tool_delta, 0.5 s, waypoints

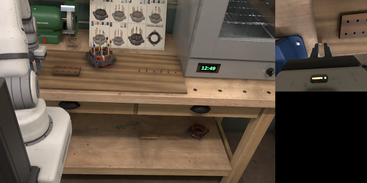R -405 717 988, 0 100 0, 100 0 3, 18. Base. Camera 767, 5 63 78, 100 -7 0

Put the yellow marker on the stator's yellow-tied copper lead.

R498497518499500500482
